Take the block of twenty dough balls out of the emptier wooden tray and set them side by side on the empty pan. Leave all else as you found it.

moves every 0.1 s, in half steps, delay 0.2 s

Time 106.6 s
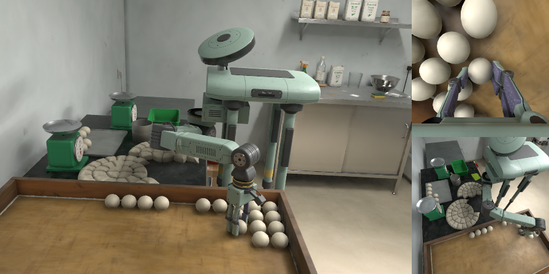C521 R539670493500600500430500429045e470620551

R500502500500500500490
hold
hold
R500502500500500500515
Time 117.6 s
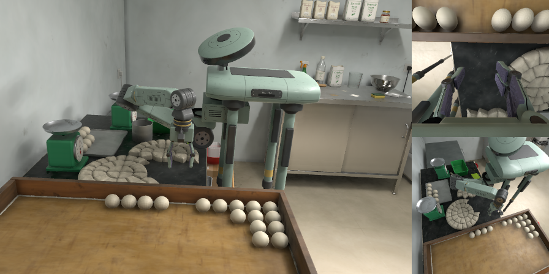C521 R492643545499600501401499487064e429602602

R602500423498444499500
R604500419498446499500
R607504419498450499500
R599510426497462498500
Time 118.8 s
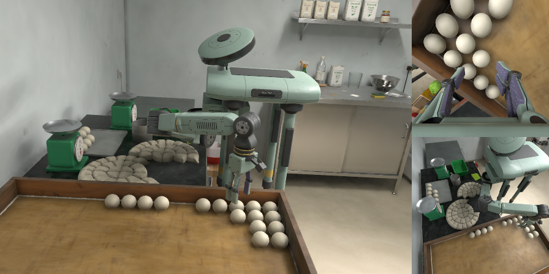C521 R539651508500600501429500429064e466610557

hold
hold
hold
R498530499
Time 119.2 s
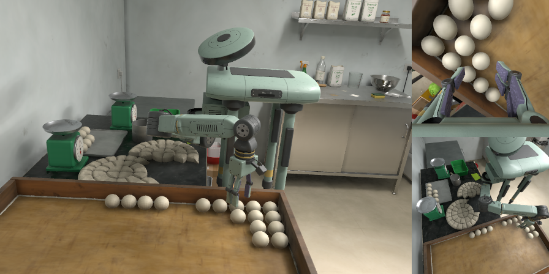C521 R539652508500600500429500429064e466610557

R498560499
R498572499
R499564502
R499550502e489528494
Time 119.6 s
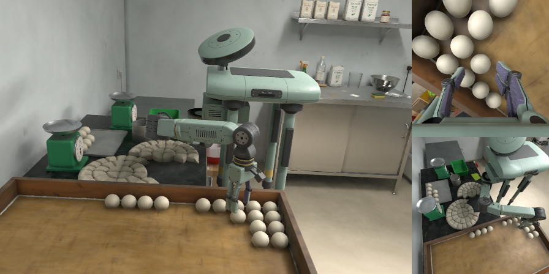C521 R539662508500600500429500429064e464614556

R500532500e494522495
R500516500
hold
hold
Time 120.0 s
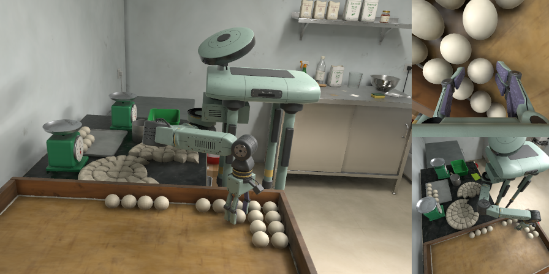C521 R539669508500600500429500429064e462619555

R500500500500500500480
hold
R498502499
hold
hold
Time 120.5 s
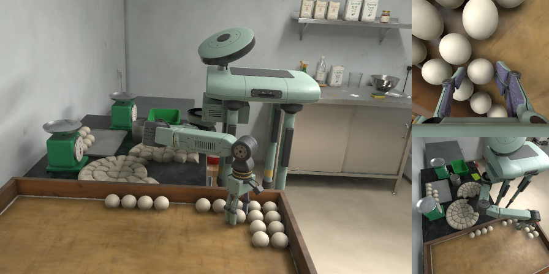C521 R539669508500600500429500429057e462619555

hold
hold
hold
R502500501500500500497
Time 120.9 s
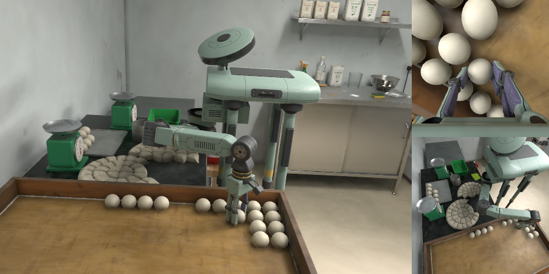C521 R539670508500600500429500429046e462619555

hold
hold
hold
hold
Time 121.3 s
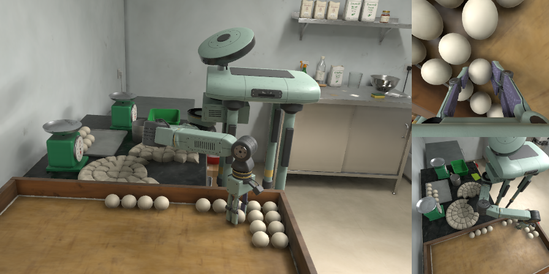C521 R539670508500600500429500429044e462619555

hold
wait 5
R498468499
R496434499
R481404505
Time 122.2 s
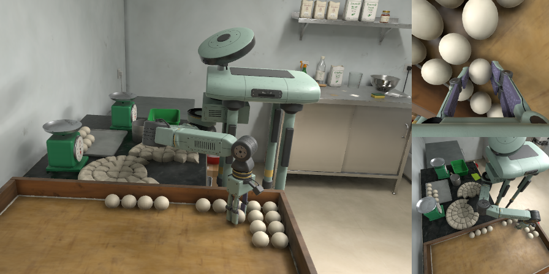C521 R539669508500600500429500429044e463618555

R460394512499502502500
R424410522500508500500
R394436528500514500500
R374468533500526500500
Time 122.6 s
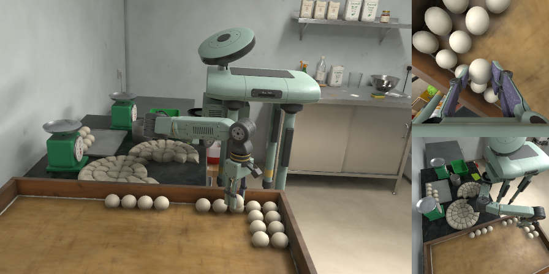C521 R533650510500600499429500430044e459608561

R367486536502538501500e410500579
R362498536502550501500e412506586
R363502537503556500500
R370502548503558500500
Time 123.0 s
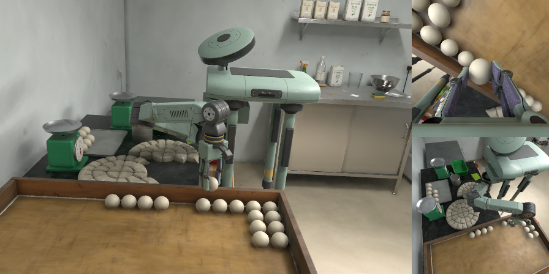C521 R508643517500600499415500447044e441607578

R382500562502556501500
R390502584502558501500
R404502602502558501500
R408504611502560501500e455506641
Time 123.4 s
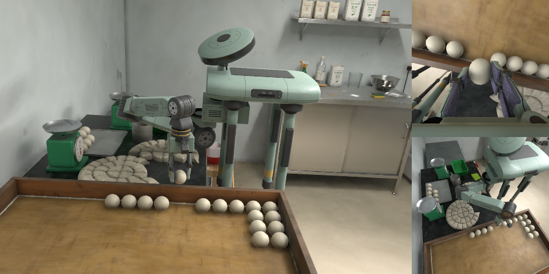C521 R482643528500600499401500484044e427607601

R412502611502558501500
R413498610501558498500
R415496611501558498500
R412496614503558500500
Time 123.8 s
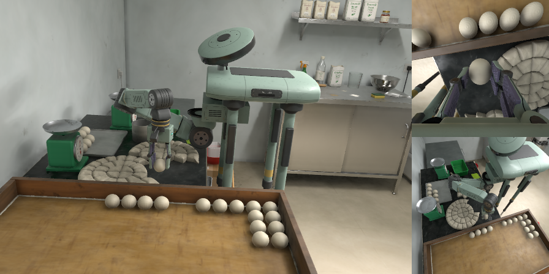C521 R463644551500600499403500526044e420609631

R414500613503558500500e517522636
R416500610502558501500e534512634
R416500610502558501500e559492638
R415498611502558501500e568492627
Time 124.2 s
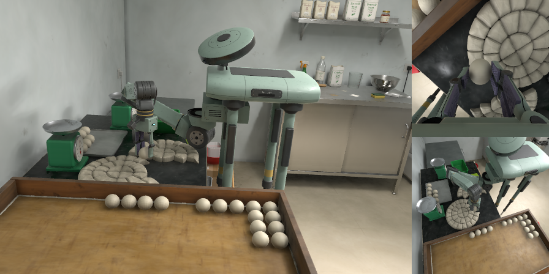C521 R446643575501600499422501563044e424612661

R412500611503558500500
R410500610503558500500e573494598
R410502610502558501500e580486586
R413502610502558501500e571494571
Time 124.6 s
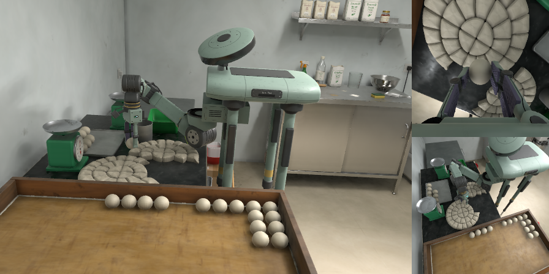C521 R428643598501600499455501589044e439612685

R416504610500558500500
R414502608502558501500
R414500613502558501500
R414498608502558501500
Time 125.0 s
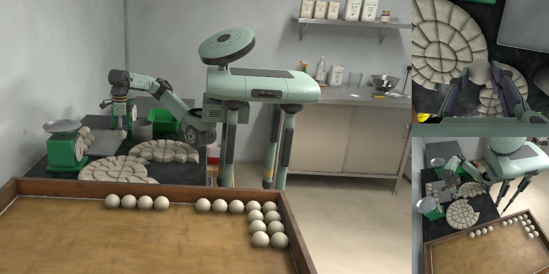C521 R411643621501600499495501600044e452612698

R413498604502558501500
R411498603502558501500
R412500601502556501500
R412502601502550501500
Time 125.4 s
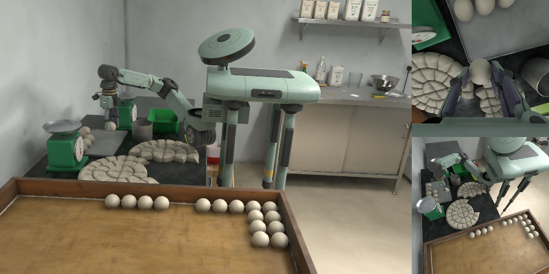C521 R394643643501600499536501593044e457611701

R416508597502540501500
R424518590503530502500
R431528581503520502500
R441542565500510503500
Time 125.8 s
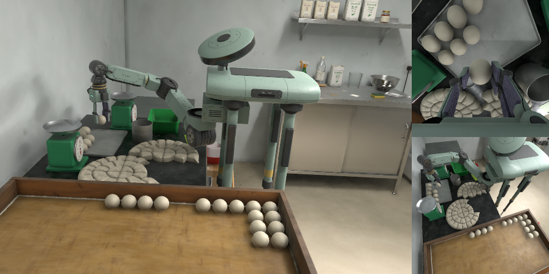C521 R376644665501600499565500576044e454612699

R452554551
R467566532
R479568514
R489566501
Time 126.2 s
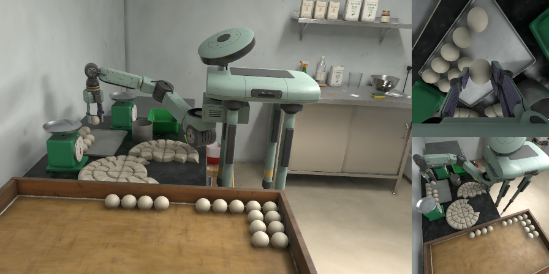C521 R366653678501600499570501571044e450617698

R494560498502500501500
R497550498e500530510
R497538495
R497528498
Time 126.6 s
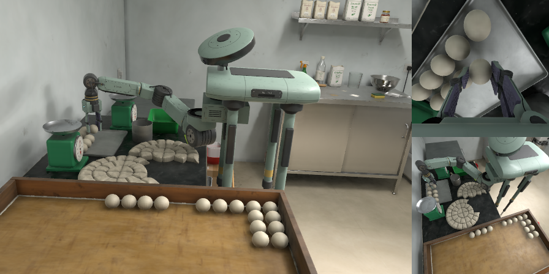C521 R363666679500600499570500571044e449624700

R497520498500500500517
R498510499
R500504500
R499502502
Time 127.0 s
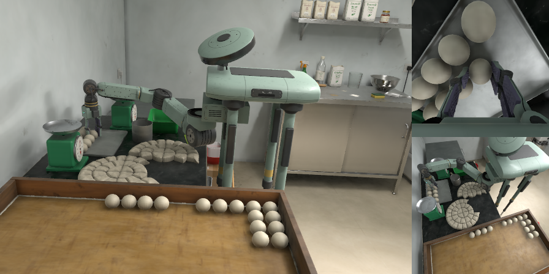C521 R363672679500600499570500571048e449626701

hold
hold
hold
R501462498
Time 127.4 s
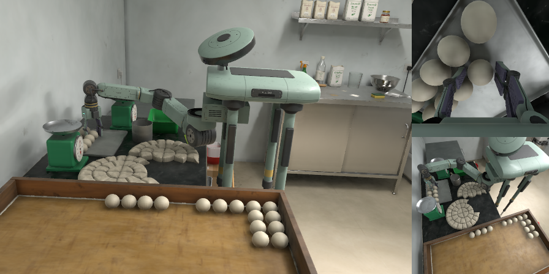C521 R363672679500600499570500571061e449626701

R505424497
R518394481
R534392463500498500500
R556408439500494500500
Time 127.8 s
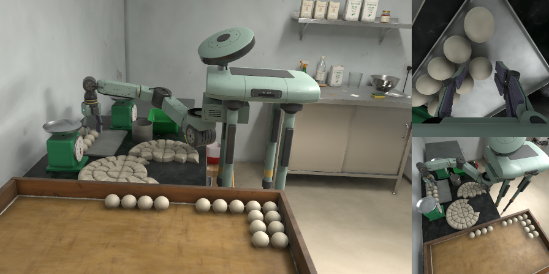C521 R363662678500600499570500571061e449620699

R572430422500488500500
R583460410501478498500
R590480403500468497500
R589496400500458497500e514502511
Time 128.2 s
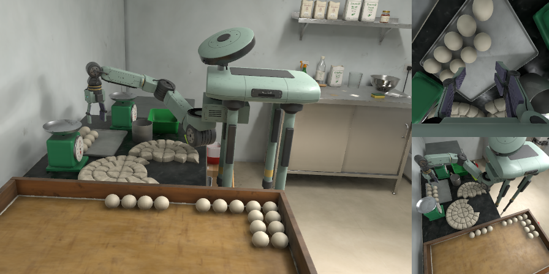C521 R375644665499600500565501576061e455611700

R588500399498452499500e503508505
R591502398498448499500
R591502398497450498500
R588502399498450496500
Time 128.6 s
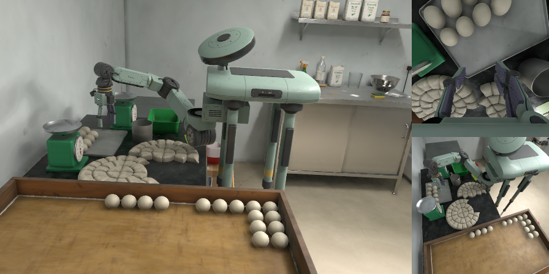C521 R394643644499600501540500592061e457611701

R587502396500448497500
R587500400500448497500
R589498400498448499500
R591500398497448498500
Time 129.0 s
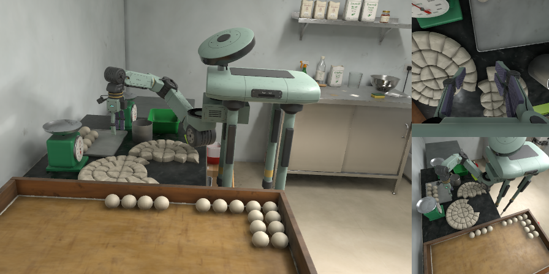C521 R411643623499600501505499600061e452609697

R591502398497448498500e447492445
R588502399500448497500e442486431
R587500396498448499500e442480416
R590504395498448499500
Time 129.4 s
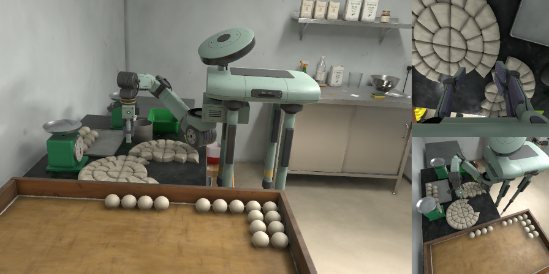C521 R430643602499600500468499595061e442606685

R595506396498448499503e445482393
R598504399500450497500e437502374
R599500400498450496500e445502363
R600500403497448498500e452512350
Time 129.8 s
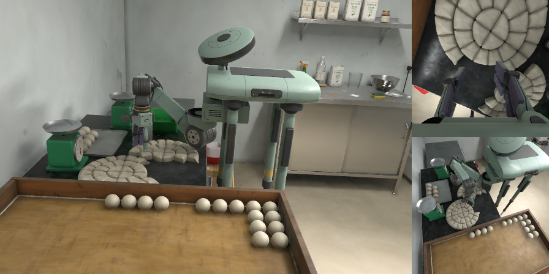C521 R448643580499600501436499577063e430602663

R600498406498448499500e466508346
R599502407498448499500e490498352
R600502406498448499500e501506343
R597502409498450499500e511520343
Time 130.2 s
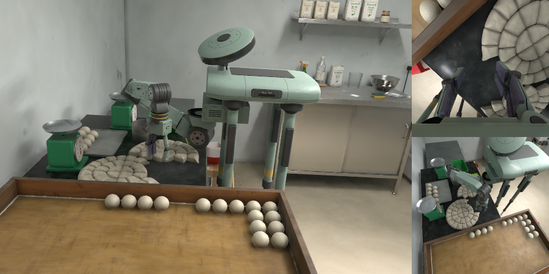C521 R469643561499600501413499549064e424602631

R599500407498448499500e528514349
R597502406498450499500e545502365
R599500407498450499500e556500374
R600500406497448498500
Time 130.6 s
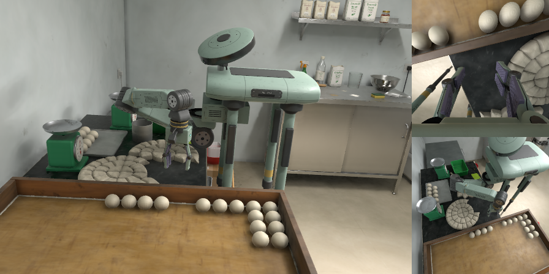C521 R489643541499600501401499514064e429604600

R599498407497448498500
R597498409498448499500
R599500410498450499500
R602502407498450499500
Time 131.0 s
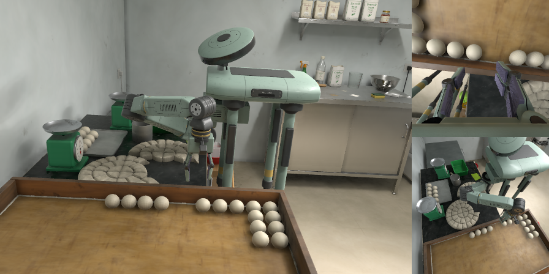C521 R509643522500600501403500478064e445604576

R603504405498450499500
R602504403496452499500
R601506401496460499500
R592512409497472500500
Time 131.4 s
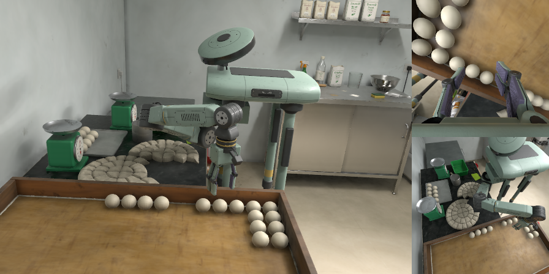C521 R529643503500600502417501445064e467607557

R583520418497480500500
R567528431
R551530446496496499500
R531530464
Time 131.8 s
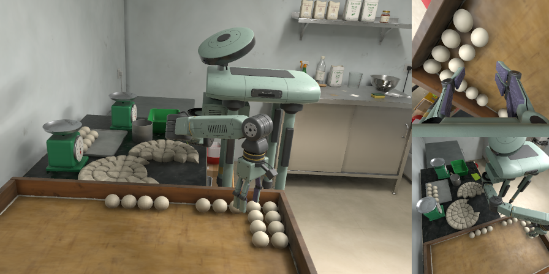C521 R548646485499600501429501430064e492611548

R516526480
R506518489
R502512494
hold
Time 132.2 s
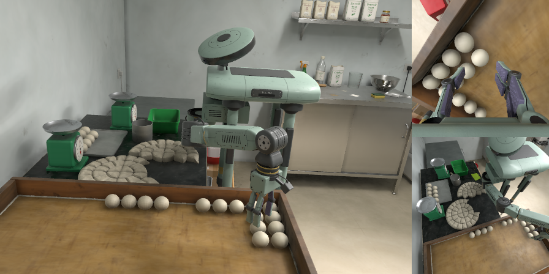C521 R554651479500600500429500429064e499614546

hold
hold
hold
R501534498
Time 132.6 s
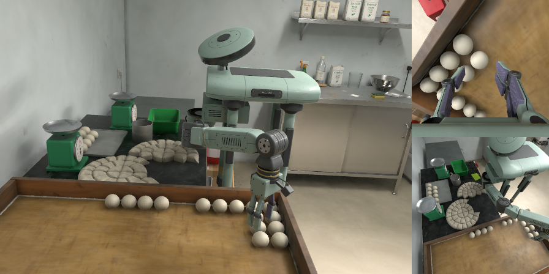C521 R554652478500600500429500429064e499614546

R501564498
R498576499
R498564499
R502546501
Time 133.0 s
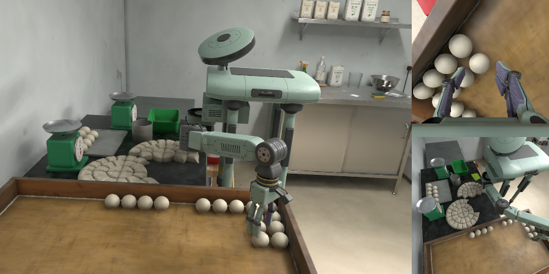C521 R554662478500600500429500429064e495619545

R502532501
R500514500
hold
hold
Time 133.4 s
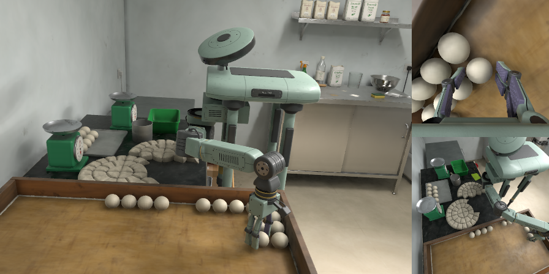C521 R554670478500600500429499429064e493622544

R502500501500500500480
R500502500
hold
hold
hold
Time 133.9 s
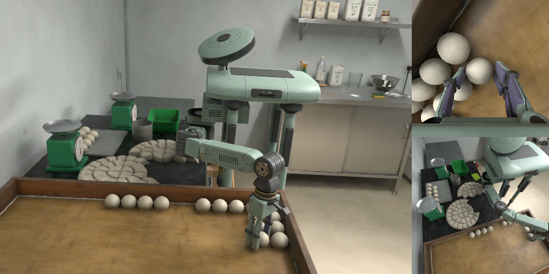C521 R554670478500600500429499429052e493622544

hold
hold
hold
hold
